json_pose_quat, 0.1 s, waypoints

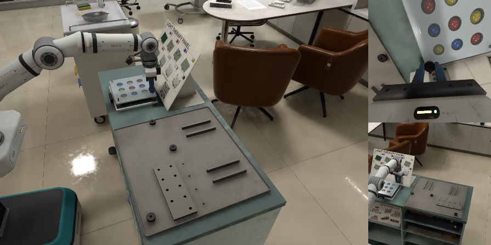R 783 112 83, 0 0 -100, 6 100 0, 25. Base. Camera 691 -918 781, 18 73 -66, 97 -22 1
{"arm": {"position": [0.783, 0.112, 0.083], "rotation": [0.001, -0.028, -1.000, 0.000], "gripper": 0.025}, "base": [0.000, 0.000, 0.000]}

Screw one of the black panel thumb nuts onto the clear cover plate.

{"arm": {"position": [0.784, 0.112, 0.085], "rotation": [0.001, -0.032, -0.999, 0.003], "gripper": 0.000}, "base": [-0.001, 0.000, 0.000]}
